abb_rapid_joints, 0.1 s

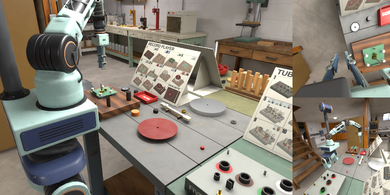R joints -41 55 23 61 -20 67 63, 419 511 149, -1 0 -100, 0 -100 0, 26. Torso joints 441. Base. Camera -134 -642 487, 56 73 -40, 79 -61 0
MoveAbsJ [-41.2,55.4,23.1,60.8,-20.1,67.4,62.8], vmax, fine, tool0;
g_MoveTo 25.9;
Set_torso [440.5];
Set_base [0.0,0.0,0.0];

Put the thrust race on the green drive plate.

MoveAbsJ [-41.1,54.8,23.2,60.8,-19.9,68.0,62.7], vmax, fine, tool0;
Set_base [0.1,0.3,0.0];
